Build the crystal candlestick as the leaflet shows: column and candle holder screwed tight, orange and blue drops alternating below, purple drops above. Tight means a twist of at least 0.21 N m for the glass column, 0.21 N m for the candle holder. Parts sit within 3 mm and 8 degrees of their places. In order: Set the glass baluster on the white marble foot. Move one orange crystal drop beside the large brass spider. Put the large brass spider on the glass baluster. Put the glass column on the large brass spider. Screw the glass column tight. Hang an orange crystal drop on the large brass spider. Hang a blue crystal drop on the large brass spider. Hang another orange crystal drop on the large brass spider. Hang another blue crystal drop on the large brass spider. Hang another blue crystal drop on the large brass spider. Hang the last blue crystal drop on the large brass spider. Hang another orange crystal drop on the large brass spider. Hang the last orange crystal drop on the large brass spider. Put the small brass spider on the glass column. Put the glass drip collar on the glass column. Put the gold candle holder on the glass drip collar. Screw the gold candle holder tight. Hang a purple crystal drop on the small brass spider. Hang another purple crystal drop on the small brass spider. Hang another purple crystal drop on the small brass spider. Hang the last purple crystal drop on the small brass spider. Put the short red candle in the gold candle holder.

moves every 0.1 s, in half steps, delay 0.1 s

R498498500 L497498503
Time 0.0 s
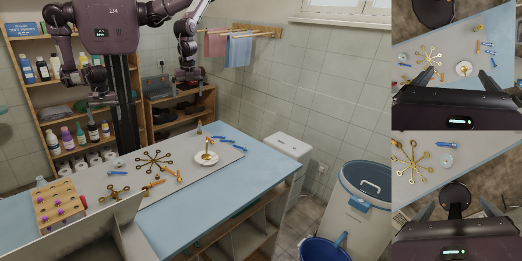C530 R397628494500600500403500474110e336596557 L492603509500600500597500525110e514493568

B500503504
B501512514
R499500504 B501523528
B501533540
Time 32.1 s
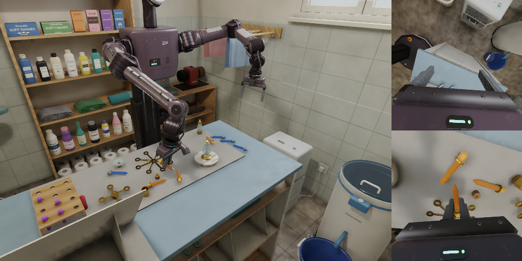C530 R468667460481597513443500418012e427562488 L583629569500600500585500447110e558542637

R506502525500492498500e508494500
R514500544500488498500
R523496567499482496500
R530498586499476494500
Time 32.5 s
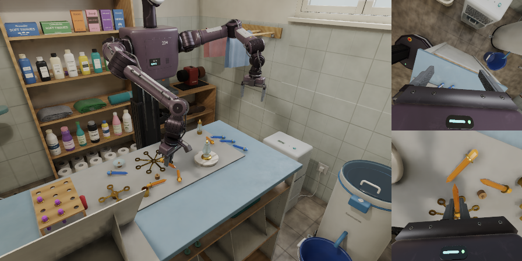C530 R471667466482598512448500415012e426560488 L583629569500600500585500447110e558542637

R534500597498472492500
R534502597499472494500e523496511
R531504591499474494500e530496514
R523504573499478496500 Le502502489
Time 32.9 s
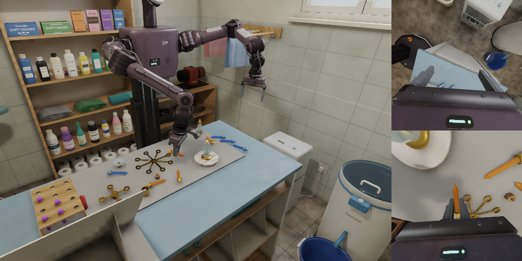C530 R479667486484598507466501406012e427558488 L583629569500600500585500447110e558542637

R514508552499484496500
R505516530500490498500e518508508
R501520512
R498522502
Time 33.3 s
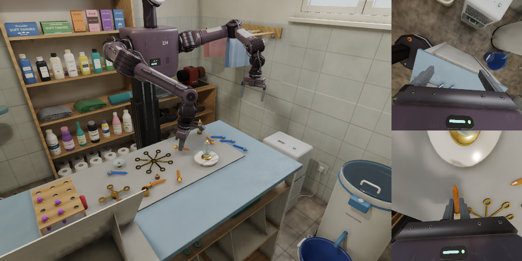C530 R483670498486599504479501402012e431559490 L583629569500600500585500447110e558542637

R498520498
R496516499
R496508501500500500514
R496502501498500500513
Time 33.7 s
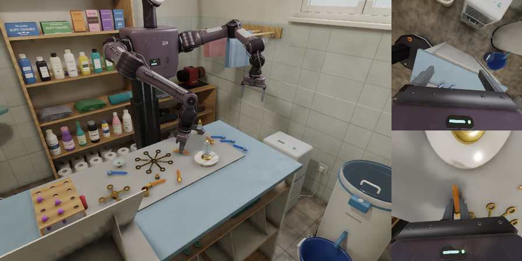C530 R483674498486599504479501402012e433562491 L583629569500600500585500447110e558542637

hold
hold
hold
hold
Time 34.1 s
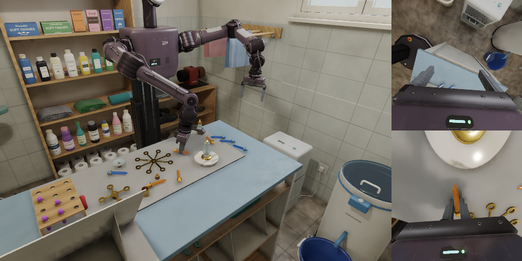C530 R483675498485599503479500402020e433562491 L583629569500600500585500447110e558542637

hold
hold
R498488502
R498472500500502498540
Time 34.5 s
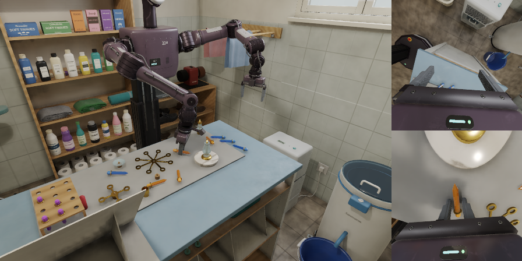C530 R483675498485599503479500402025e433562491 L583629569500600500585500447110e558542637

R488448492499506496540
R471432480499510494540
R439440467498516492540e419458469
R412454456496520491539e394462469
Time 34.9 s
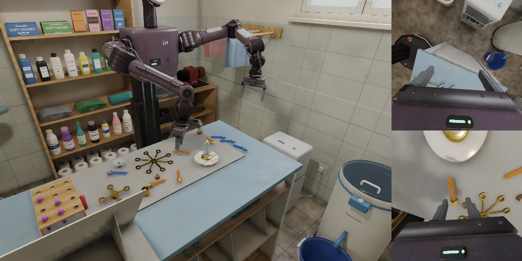C530 R479663495489599503473499404050e426556488 L583629569500600500585500447110e558542637

R401460451496522491500
R407464449498520490500
R418484457498518490500
R435506466498518492500
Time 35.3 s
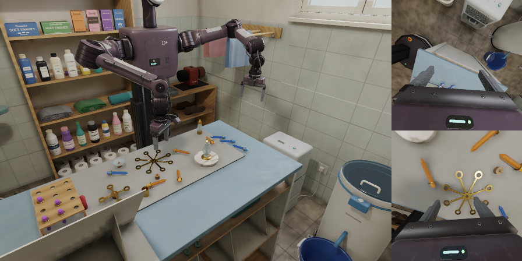C530 R459655484497600501458500409082e399550483 L583629569500600500585500447110e558542637

R458522479499512496500
R479526488500506498500
R491520496
R498512500
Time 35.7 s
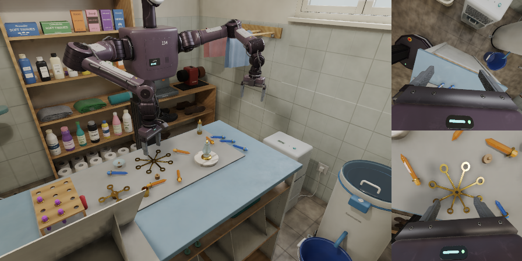C530 R451660480500600500451501413082e386552483 L583629569500600500585500447110e558542637

hold
R498500500
hold
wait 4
R500500502
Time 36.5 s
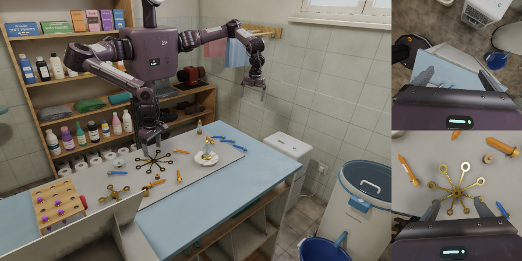C530 R451661480500600500451500413082e387553483 L583629569500600500585500447110e558542637

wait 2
R498498500
hold
R498504500
R496516501
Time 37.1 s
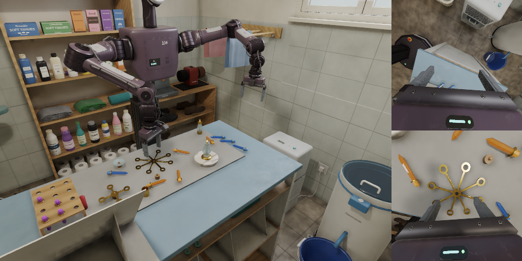C530 R451661480500600500451500413082e387553483 L583629569500600500585500447110e558542637

R498534500
R500550500500502498500e514538497
R500552500e512544499
R498540500e514534499
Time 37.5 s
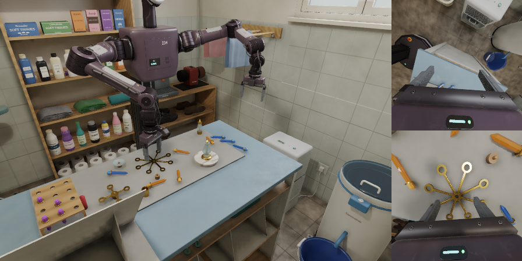C530 R451668480501600500450500413082e389558483 L583629569500600500585500447110e558542637

R498524500
R498512500
R498506500
hold
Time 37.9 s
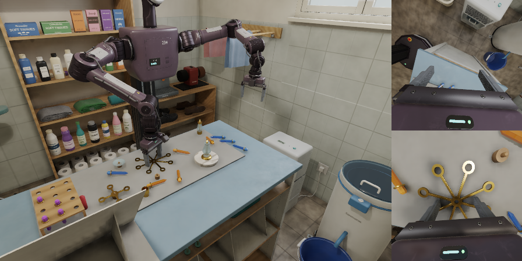C530 R451675480501600500450501413082e389562483 L583629569500600500585500447110e558542637

hold
R498498500500500500471
hold
hold
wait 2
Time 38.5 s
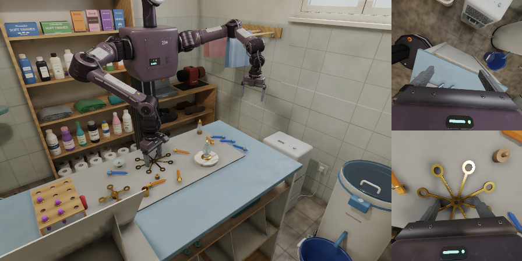C530 R451675480501600500450501413082e390563483 L583629569500600500585500447110e558542637

hold
hold
hold
hold
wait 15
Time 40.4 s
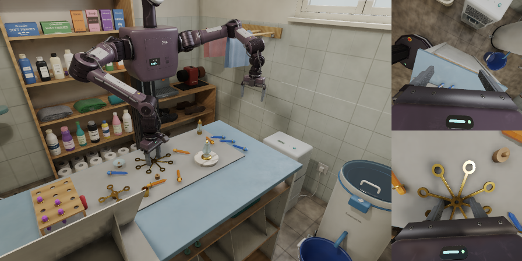C530 R451675480501600500450501413062e390563483 L583629569500600500585500447110e558542637

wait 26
R498498502
R497490503
R496480501
R498466500
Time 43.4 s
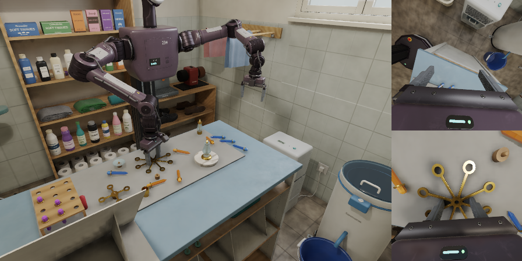C530 R451674480501600500450501413062e389562483 L583629569500600500585500447110e558542637

R498456500
R500462500
R500476502
R500484500
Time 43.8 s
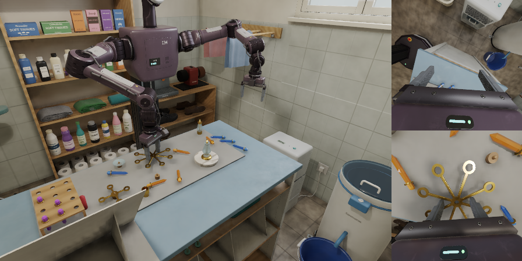C530 R451666480501600500450501413062e387559483 L583629569500600500585500447110e558542637

R500490500
hold
hold
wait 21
R504486501
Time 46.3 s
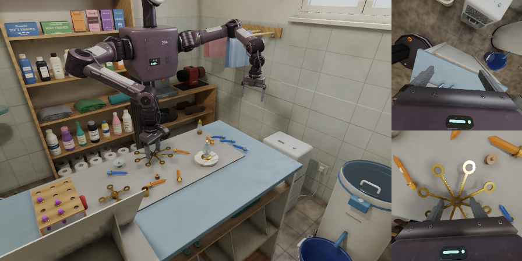C530 R452665480501600500450501413062e387558483 L583629569500600500585500447110e558542637

R516472500
R539456501e538478497
R562446504
R588442507
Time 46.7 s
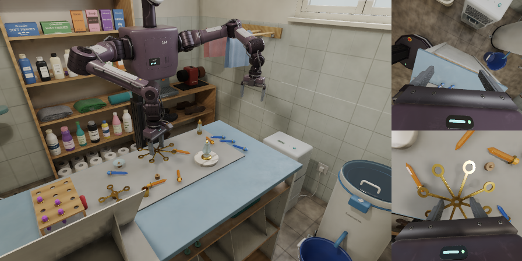C530 R458658479501600500450501413062e390556483 L583629569500600500585500447110e558542637

R607444509
R615446509
R615448509e615470527
R611446510e616460539
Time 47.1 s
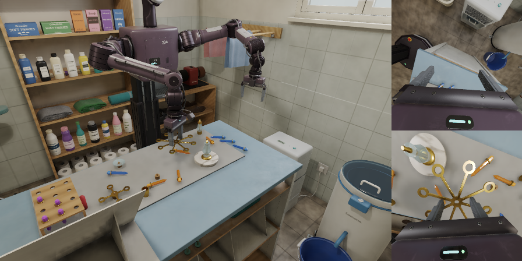C530 R482646481500600501450501413062e409552484 L583629569500600500585500447110e558542637

R605446509e607472546
R599460510e602492551
R593478512e599504558
R566504510e577516548
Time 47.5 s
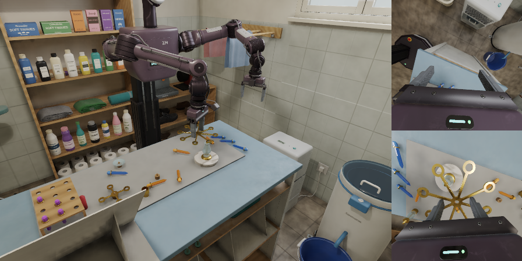C530 R506637482500600501450501413062e433545493 L583629569500600500585500447110e558542637

R536520506e550528532
R515524501e531526520
R502520500
R498514500
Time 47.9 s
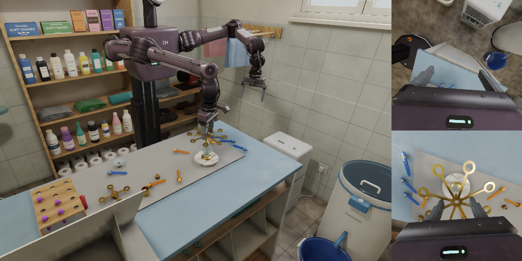C530 R515641483500600500450501413062e444549499 L583629569500600500585500447110e558542637

R497510503498500500500
hold
hold
hold
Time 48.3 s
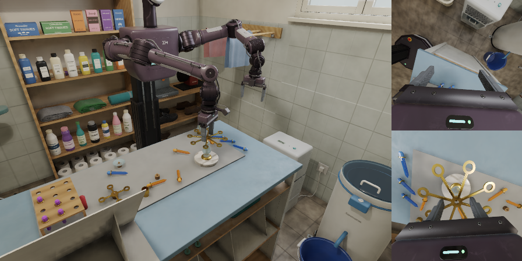C530 R515643483500600499450500413062e445551500 L583629569500600500585500447110e558542637

hold
hold
hold
hold
hold
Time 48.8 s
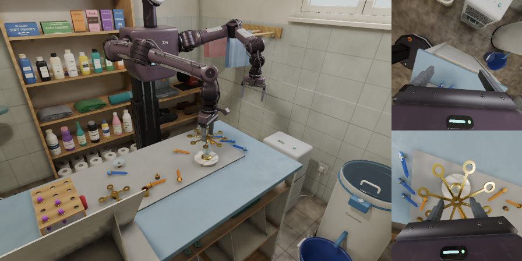C530 R515643483500600499450500413062e445551500 L583629569500600500585500447110e558542637

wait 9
R495504505
R495512507
R495516507
R495518503
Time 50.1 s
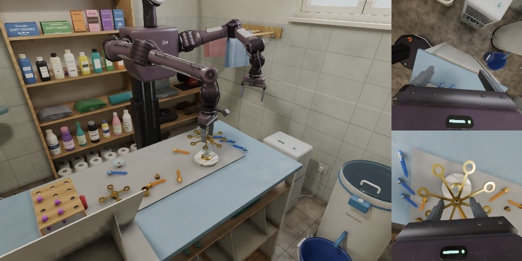C530 R515645484500600500450500413062e445552500 L583629569500600500585500447110e558542637

R494520501
R496518499
R498514500
R496508501
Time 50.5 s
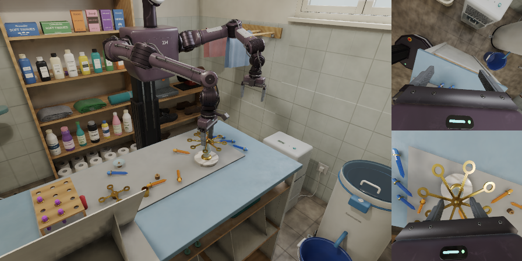C530 R515650484500600499450500413062e446554500 L583629569500600500585500447110e558542637

hold
R494502501
hold
hold
R494502501500500500514
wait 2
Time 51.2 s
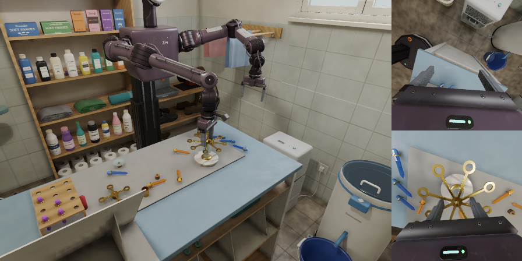C530 R515650484501600500450500413062e446555500 L583629569500600500585500447110e558542637

hold
hold
hold
hold
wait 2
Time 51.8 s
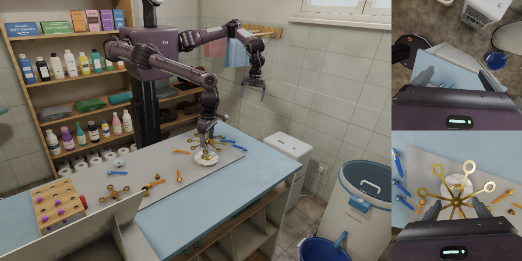C530 R515651484501600499450500413076e445555500 L583629569500600500585500447110e558542637

hold
hold
R494498501
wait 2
R496486501
R497470503500496500478
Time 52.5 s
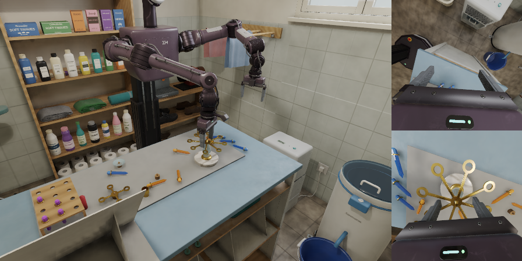C530 R515651484501600499450500413076e445555500 L583629569500600500585500447110e558542637

R494458512500478500500
R491452525500454500500
R488456540500428500500
R488468554500410502500e500458510
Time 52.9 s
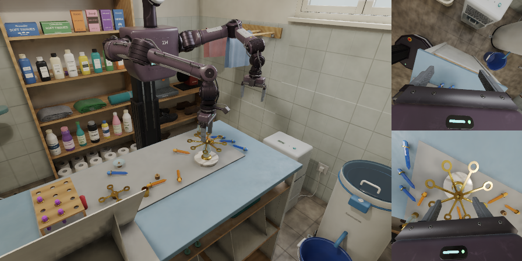C530 R514642487501600499467500406076e443549499 L583629569500600500585500447110e558542637

R488484564500402502500e503462514
R488496573502400502500e505468515
R486502575502400502500e508470519
R488500574500400500500e513472522
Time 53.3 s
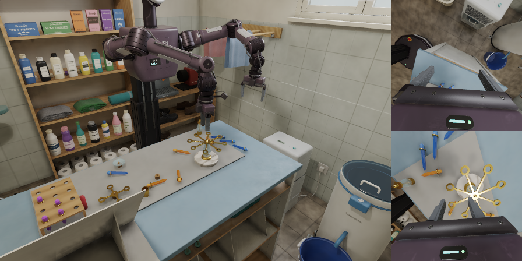C530 R513638501500600500539500408054e442540501 L583629569500600500585500447110e558542637

R489498576500402500500e516474525
R491496576502402500500e517470531
R488498574502400500500
R486500573500400500500
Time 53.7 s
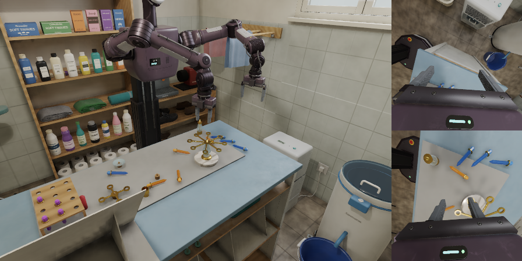C530 R511638517499600500592501461054e445532506 L583629569500600500585500447110e558542637

R484500573500400500500
R484500573502400500500e518472541
R484502573502402500500
R483508569500404500500e519494531
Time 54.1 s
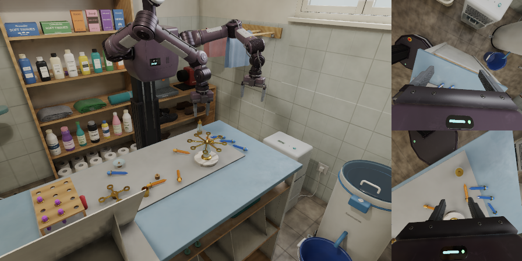C530 R509639534499600500593501538054e448526514 L583629569500600500585500447110e558542637

R489518558500414500500e522518514
R493526543502430500500e523536501
R496524526502450500500e517536494
R497518513500470500500e512526497
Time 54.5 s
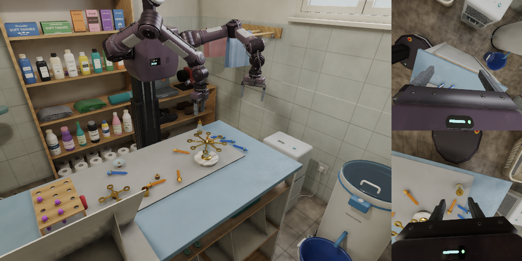C530 R507643547499600500550501586054e453528518 L583629569500600500585500447110e558542637

R497514507500486498500e508518498
R497510503e505516497
Re503512497
hold
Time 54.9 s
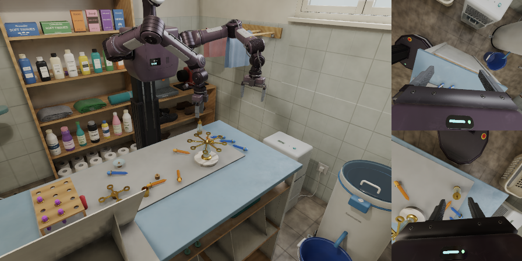C530 R507646549499600500538501593054e454532517 L583629569500600500585500447110e558542637

hold
R498500500
hold
R496504501
R498514498e507520496
